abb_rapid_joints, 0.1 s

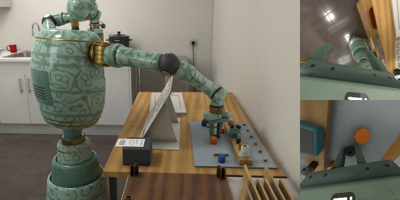R joints 91 76 -121 65 124 -66 -68, 387 -632 23, 0 0 -100, -94 34 0, 29. L joints 145 60 -116 115 157 -118 91, 394 295 369, 0 0 -100, 0 -100 0, 110. Torso joints 331. Base. Camera -787 -1381 609, 68 68 -28, 71 -71 -2
T_ROB_R: MoveAbsJ [91.0,76.4,-121.1,65.1,124.2,-65.9,-68.4], vmax, fine, tool0;
T_ROB_R: g_MoveTo 28.7;
T_ROB_L: MoveAbsJ [145.1,60.4,-115.9,115.0,157.1,-118.0,90.6], vmax, fine, tool0;
T_ROB_L: g_MoveTo 110.0;
Set_torso [331.2];
Set_base [0.0,0.0,0.0];

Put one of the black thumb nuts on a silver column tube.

T_ROB_R: MoveAbsJ [91.7,76.9,-120.9,65.6,123.9,-66.8,-67.8], vmax, fine, tool0;
T_ROB_R: g_MoveTo 0.0;
